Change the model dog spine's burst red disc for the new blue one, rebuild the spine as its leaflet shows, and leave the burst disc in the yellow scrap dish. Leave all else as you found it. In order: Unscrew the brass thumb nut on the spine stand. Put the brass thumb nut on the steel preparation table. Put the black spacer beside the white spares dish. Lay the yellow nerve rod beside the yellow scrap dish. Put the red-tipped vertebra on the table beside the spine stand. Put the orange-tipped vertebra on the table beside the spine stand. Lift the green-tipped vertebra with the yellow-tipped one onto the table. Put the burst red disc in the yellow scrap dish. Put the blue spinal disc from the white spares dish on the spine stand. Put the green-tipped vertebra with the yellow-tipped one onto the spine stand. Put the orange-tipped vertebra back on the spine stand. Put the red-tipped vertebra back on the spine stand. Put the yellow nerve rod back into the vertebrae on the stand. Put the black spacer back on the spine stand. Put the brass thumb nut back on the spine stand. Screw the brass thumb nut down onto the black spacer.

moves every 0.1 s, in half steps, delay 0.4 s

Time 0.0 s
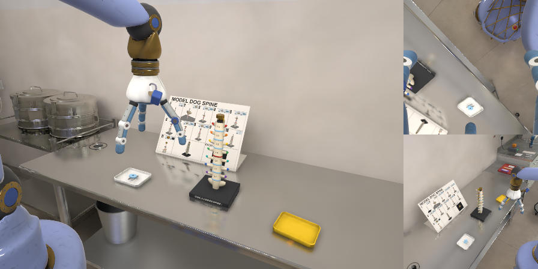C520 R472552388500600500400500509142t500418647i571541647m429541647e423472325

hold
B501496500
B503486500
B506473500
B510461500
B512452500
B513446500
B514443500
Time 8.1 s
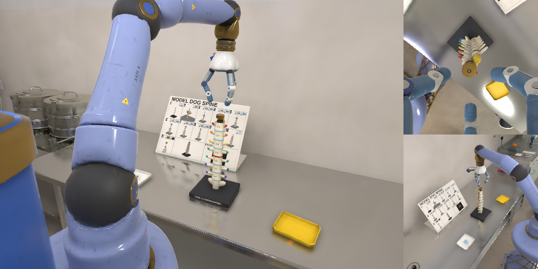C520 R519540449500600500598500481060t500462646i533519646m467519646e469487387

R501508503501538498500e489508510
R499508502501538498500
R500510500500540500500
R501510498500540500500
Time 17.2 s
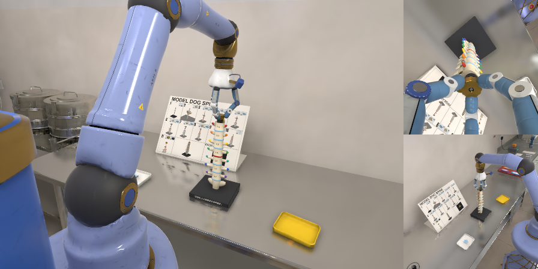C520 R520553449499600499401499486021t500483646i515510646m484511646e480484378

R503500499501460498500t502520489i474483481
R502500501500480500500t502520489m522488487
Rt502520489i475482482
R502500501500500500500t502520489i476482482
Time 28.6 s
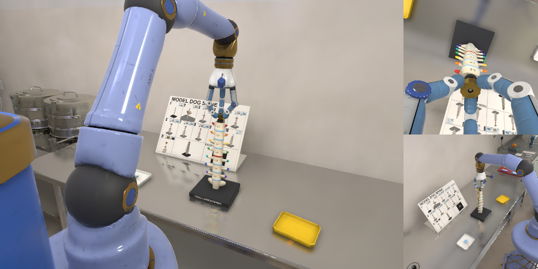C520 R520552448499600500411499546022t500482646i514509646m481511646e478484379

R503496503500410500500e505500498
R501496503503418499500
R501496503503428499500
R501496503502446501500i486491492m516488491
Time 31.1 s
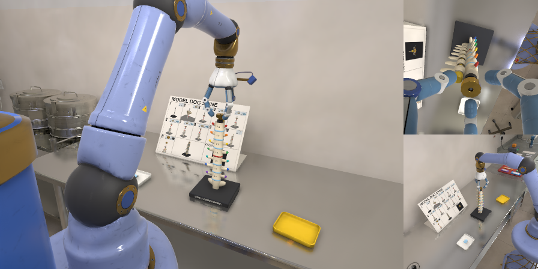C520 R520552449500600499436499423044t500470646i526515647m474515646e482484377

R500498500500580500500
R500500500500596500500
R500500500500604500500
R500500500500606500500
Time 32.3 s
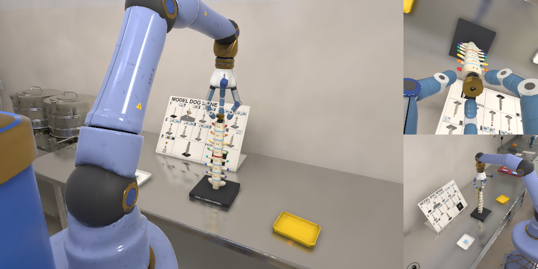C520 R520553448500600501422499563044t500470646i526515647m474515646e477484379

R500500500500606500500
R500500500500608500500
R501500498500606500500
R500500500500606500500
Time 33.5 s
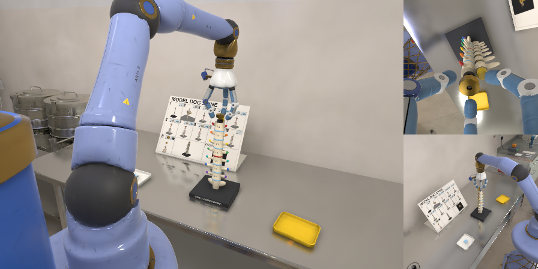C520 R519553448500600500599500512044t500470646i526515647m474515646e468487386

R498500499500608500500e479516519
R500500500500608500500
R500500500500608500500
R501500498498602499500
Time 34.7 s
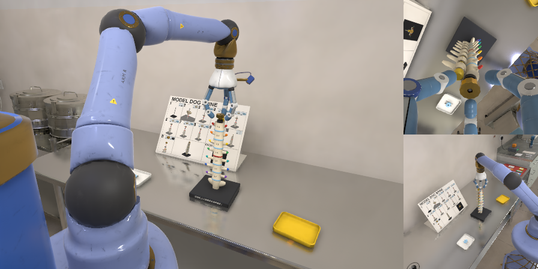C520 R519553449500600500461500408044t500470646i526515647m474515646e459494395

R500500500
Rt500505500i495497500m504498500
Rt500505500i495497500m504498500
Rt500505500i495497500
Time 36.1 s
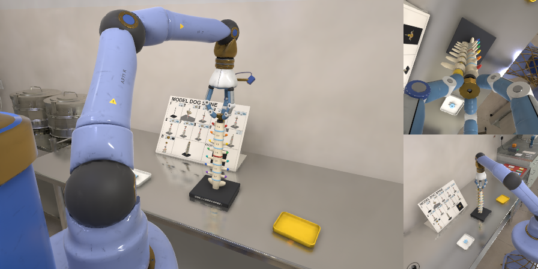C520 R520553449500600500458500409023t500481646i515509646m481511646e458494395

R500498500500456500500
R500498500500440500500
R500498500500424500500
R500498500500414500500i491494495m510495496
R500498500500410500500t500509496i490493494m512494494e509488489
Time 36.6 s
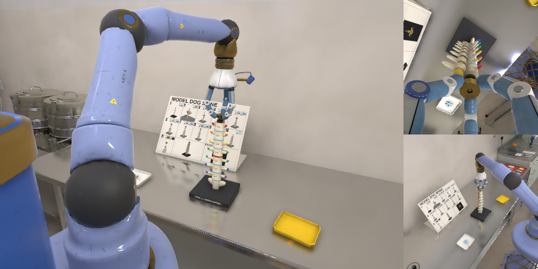C520 R520553449500600500466500406023t500481646i515509646m481511646e459494394

R499498497500408500500t500510496i488492494m513493494
R501498498500408500500t500511495i488492493
R501496498500408500500m513493494
R501496498500410500500
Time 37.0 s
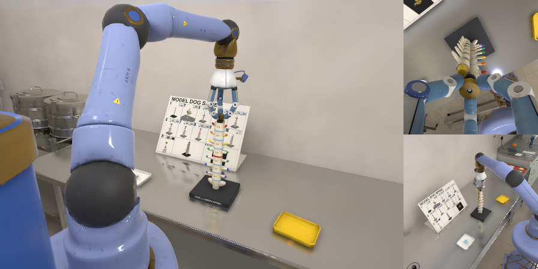C520 R519553450500600499525499403023t500481646i515509646m481511646e462491391

R501496498500408500500
R502498496500408500500
R502496496500408500500
R502496496500408500500
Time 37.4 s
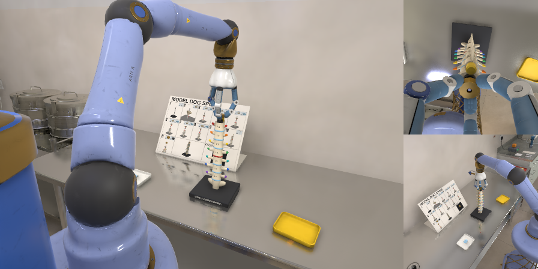C520 R518553450501600499579499439022t500481646i515508646m482510646e465488389

R503496497500408500500
R504496495500410500500e510498491
R504496495500410500500i486494493m511493495
R503496497500410500500
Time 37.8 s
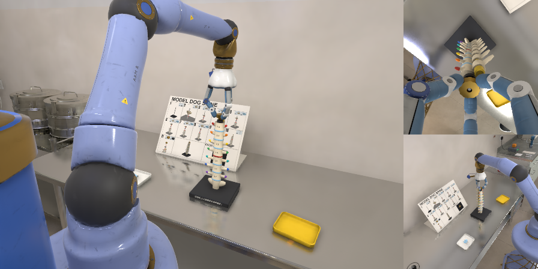C520 R518553449501600500600499493022t500480646i515507646m482510646e467487386

R506496496500408500500
R506496496500408500500
R505496498500410500500
R505496498500408500500
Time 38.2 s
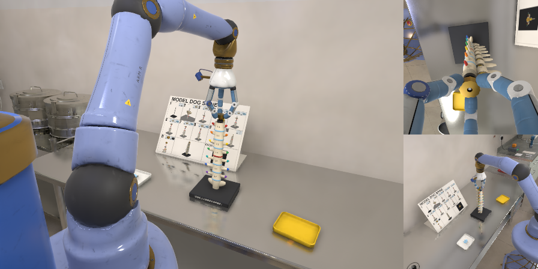C520 R518553449500600500578500562022t500481646i516508646m483510646e470486384

R503496497500408500500
R505496498500408500500
R505496498500408500500
R505496498501410498500
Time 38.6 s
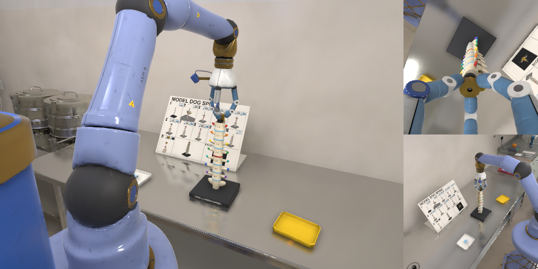C520 R519552448500600500531500595022t500481646i516508646m483510646e473485382

R504496500501408498500m510492494
R506496501500410500500
R508496501500410500500
R506496501500408500500
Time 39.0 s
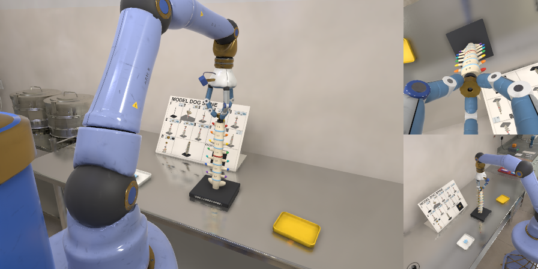C520 R519552448499600500466500594022t500481646i516508647m483511646e475484380

R504496502501408498500e505498498
R504496502503408499500
R504496502502408501500i486491492m511490494
R504496502500410500500
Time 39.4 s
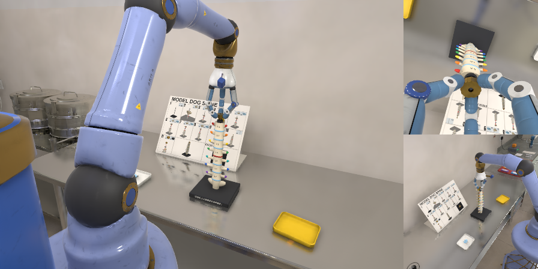C520 R520552448499600500415500553022t500482646i516509647m483511646e478484379

R502496501500410500500
R502494501501416498500
R501496503502428501500
R501496503502448501500i487490492m513492493
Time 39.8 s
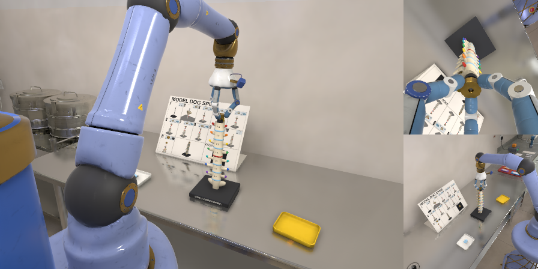C520 R520552449499600500401499490022t500482646i515510647m482511646e479484378

R502494501500464500500
R500494500501480498500
hold
hold
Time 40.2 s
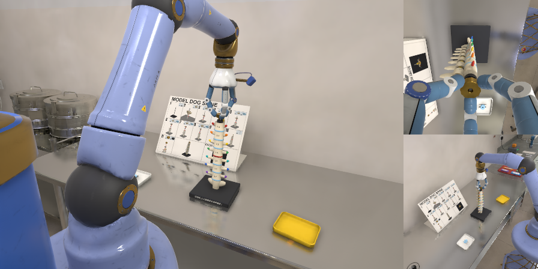C520 R520552449499600499427499432022t500482646i515510646m481510646e482484377

hold
hold
Rt500505498i493495497m507496497
Rt500501500i499500500m501500500
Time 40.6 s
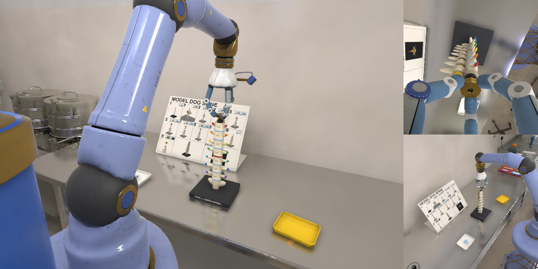C520 R520552449500600500436500423022t500482646i515509646m482511646e482483376

Rt500499500i501500500m499500500
Rt500498500i501500500m499500500
Rt500498499i502501499m498501499
R500500500t500497499i502501499m498501499
Rt500492500i508505500m493504500
Rt500492501i508504500m494503500
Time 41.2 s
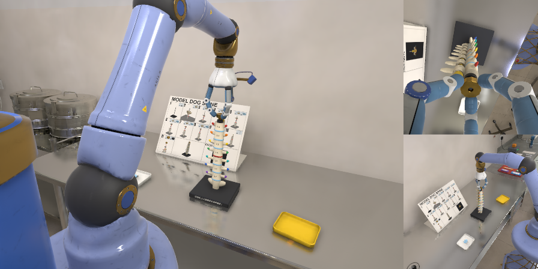C520 R520552449500600500436500423026t500480647i517510647m480512647e482483376

Rm497502500
Rt500497500
R500502500
R500504500
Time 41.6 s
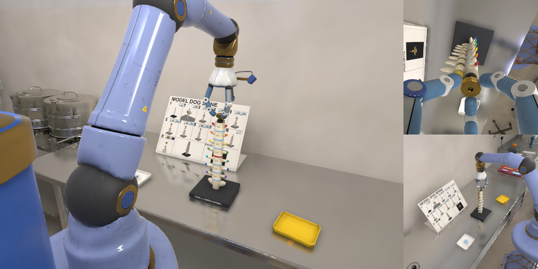C520 R520552449500600500436500423037t500474646i522513647m476514646e482483376

R500504500500508500500
R500502500500524500500
R500500500500548500500
R500500500500570500500
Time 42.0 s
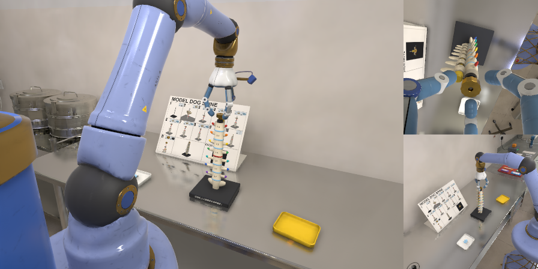C520 R520552449500600500436500423044t500470646i526515647m474515646e482483376

R501500498500590500500
R498500499500602500500
R500498500500606500500
R500498500500606500500e484502511
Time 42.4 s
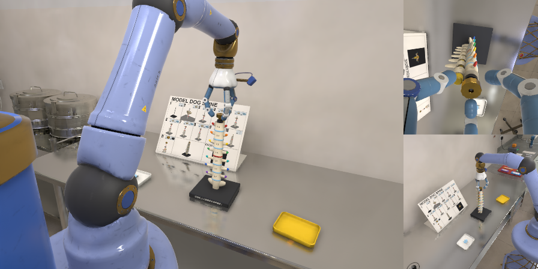C520 R520552449500600500423500436044t500470646i526515647m474515646e482484377

R500500500500606500500
R498500499500608500500
R500500500500608500500
R500500500500608500500
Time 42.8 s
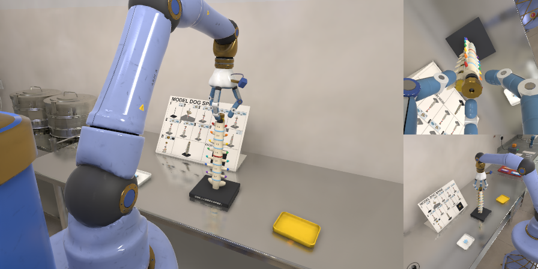C520 R520552449500600500400500510044t500470646i526515647m474515646e479484378

R500500500500608500500
R500500500500608500500
R500500500500608500500
R500498500502608501500e484504513
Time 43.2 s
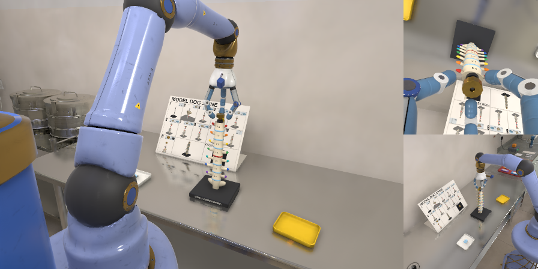C520 R520552448500600500429500570044t500470646i526515647m474515646e476484379

R500498500502606501500
R500498500500606500500
R500500500500608500500
R500500500500608500500
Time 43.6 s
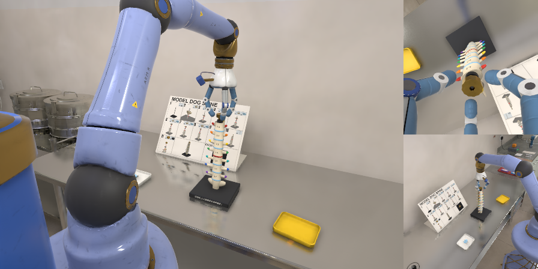C520 R519552448500600500509500600044t500470646i526515647m474515646e473485382

R501500498500608500500
R503500499500608500500
R502500501500608500500
R500500500500608500500e481510518
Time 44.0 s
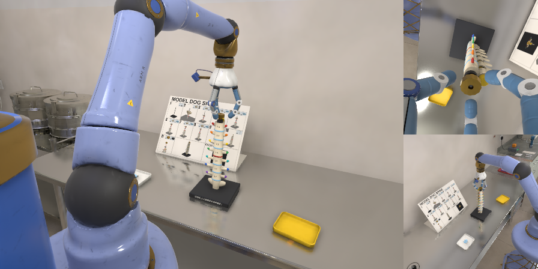C520 R519552448500600500569499572044t500470646i526515647m474515646e471486383

R500500500500608500500
R500500500500608500500
R500500500500606500500
R500500500500606500500
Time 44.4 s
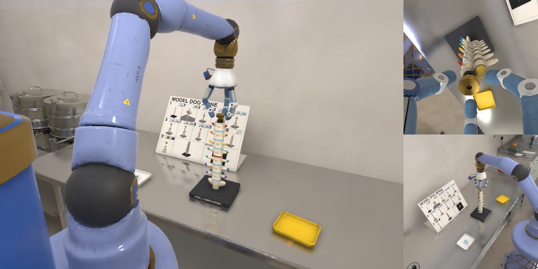C520 R519552449500600500600500502044t500470646i526515647m474515646e468487386

R498500499500608500500
R500500500500608500500
R500500500500604500500e480518522
R501500498498598499500
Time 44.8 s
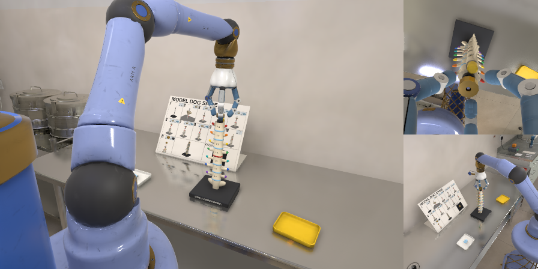C520 R519552449500600500573500431044t500470646i526515647m474515646e464489389

R498500499498582499500
R500500500500560500500
R500500500500536500500
hold
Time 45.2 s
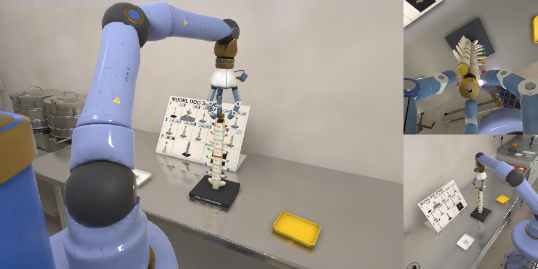C520 R519552450500600500504500400044t500470646i526515647m474515646e461492392

hold
R500498500500500500500
hold
hold
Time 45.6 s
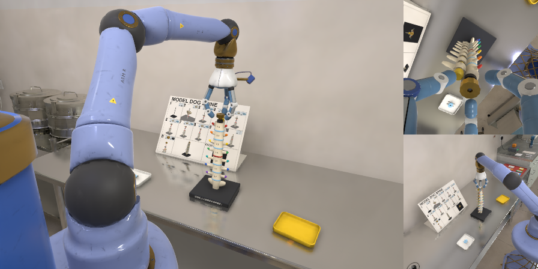C520 R519552449500600500459500409044t500470646i526515647m474515646e458494395

Rt500504500i496498500m504498500
hold
Rt500504500i496498500m504498500
Rt500504500i496498500m504497500
Rt500504500i496498500
Rt500504500i496498500m504497500
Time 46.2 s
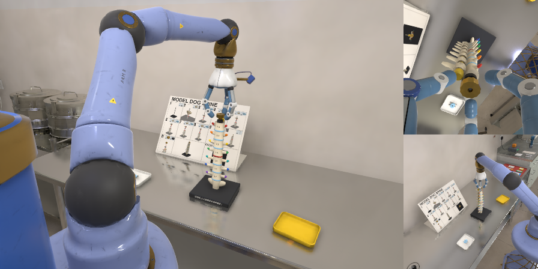C520 R519552449500600499457499410042t500471646i525514647m475515646e458494395

Rt500504500i496497500m504498500
Rt500504500i496497500m499500500
Rt500504500i496497500m499500500
Rt500501500i498499499m503498499
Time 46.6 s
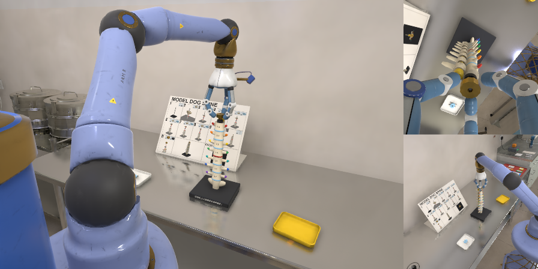C520 R519552449500600499458500409031t500477646i520512647m480512646e458494395

Rt500504498i494497497m509495497
Rt500506497i492496495m511494495
Rt500507496i491495495m511494495
Rt500507497
hold
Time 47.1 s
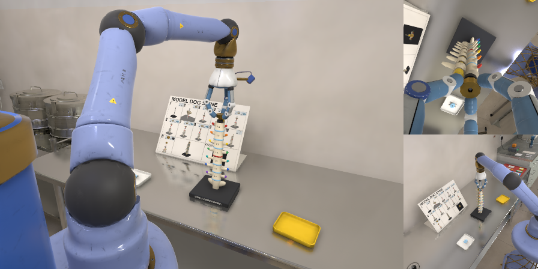C520 R519552449500600499458500409024t500480646i516509646m482511647e458494395

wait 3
R503498499
hold
hold
R500498500500488500500t500508497i489495495m512492494
R500498500500474500500t500509496i488494494m513491493
R500498500500454500500t500508496i490494495m512492494
R501498498500438500500t500506497i493495496m511495495
R501498498500424500500
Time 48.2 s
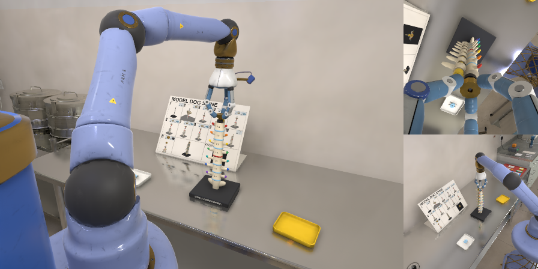C520 R519552449500600499460499408023t500481646i515509646m482511646e459494395

R503498499500414500500t500508497i492494496m513495495
R503496499500410500500t500509496i491493495m514495494
R501498498500408500500t500511495i490493494m516494493
R501498498500408500500
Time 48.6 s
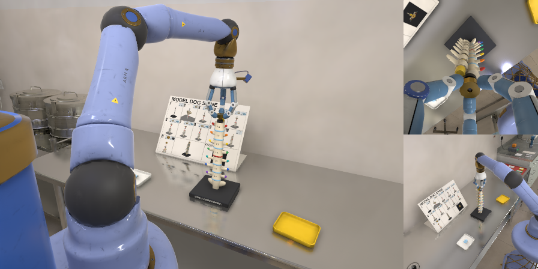C520 R519552449500600499494499400023t500480646i515509646m481509646e460493393

R503498499500408500500m515495493e512492488
R503496497502410501500i489493494
R502496496502410501500
R502496496500408500500
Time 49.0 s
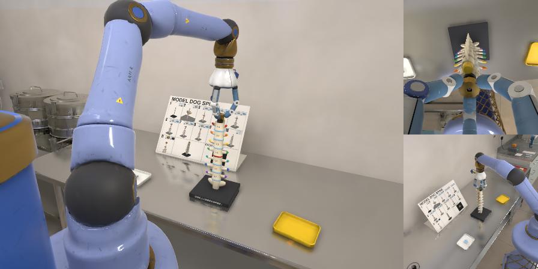C520 R519552449500600499556499417022t500480646i515509646m482509646e463490390

R502496496500408500500
R503496497500408500500
R503496497500408500500
R503496497500410500500m513495494
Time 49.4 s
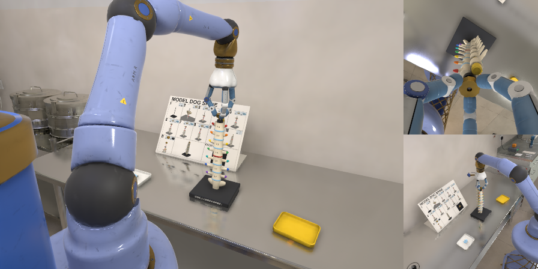C520 R518552449500600500595500468022t500480646i515508646m482509646e466488387

R505496498500410500500
R505496498500408500500e509498495
R503496497500408500500
R504496500500410500500
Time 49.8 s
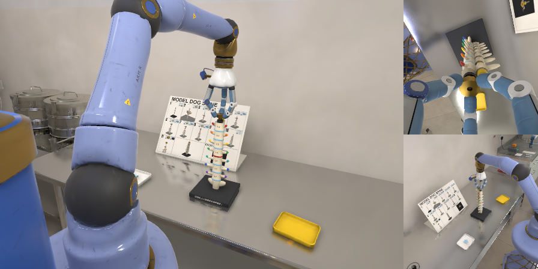C520 R518552449500600500594500534022t500480646i516508646m483509646e469486385

R505496498500408500500
R505496498501408498500m511494495
R503498497501408498500
R505496498500408500500
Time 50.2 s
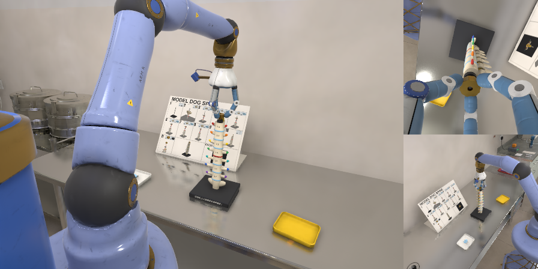C520 R519552448500600500553500585022t500480646i517508646m484510646e471485383

R505496498500408500500
R504496500500410500500
R504496500500410500500
R504496500500408500500i485491492m511493494
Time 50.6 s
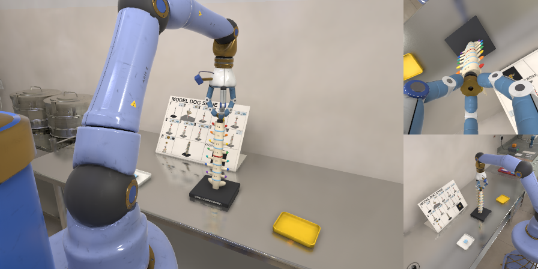C520 R519552448500600501490499599022t500481646i517509646m484510646e474484381

R504496500500408500500
R503496499501408498500
R503496499501408498500
R503496499500410500500
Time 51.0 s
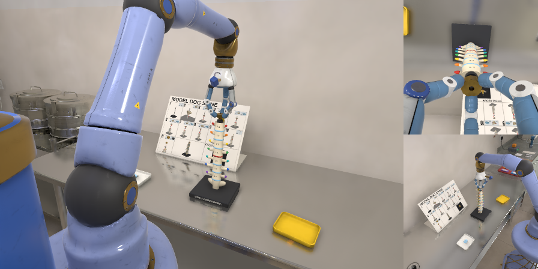C520 R520552448499600500431499572022t500482645i517510647m484510646e477484380

R503496499500408500500
R504496500500410500500
R503496499500412500500e503500497
R503496499500418500500
